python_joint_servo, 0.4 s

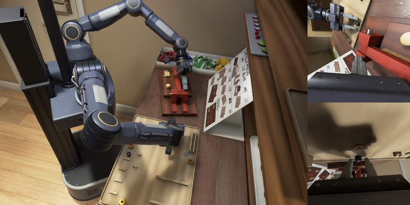R joints 96 62 59 103 -23 46 -103, 367 -361 787, 35 69 -63, -89 45 0, 32. L joints -15 75 22 62 15 45 -1, 506 -235 881, -19 -75 -63, 16 61 -77, 0. Torso joints 505. Base. Camera 1 -945 1601, 30 65 -70, 92 -39 3
right.servo_j([1.671, 1.078, 1.027, 1.792, -0.400, 0.807, -1.793])
right.gripper.move(0.032)
left.servo_j([-0.267, 1.309, 0.384, 1.087, 0.258, 0.780, -0.025])
left.gripper.move(0.000)
torso.move(0.505)
base.move(0.000, 0.000, 0.000)

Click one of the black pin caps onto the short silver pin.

right.servo_j([1.667, 1.086, 1.019, 1.786, -0.404, 0.805, -1.796])
right.gripper.move(0.000)
left.servo_j([-0.271, 1.316, 0.377, 1.085, 0.253, 0.773, -0.024])
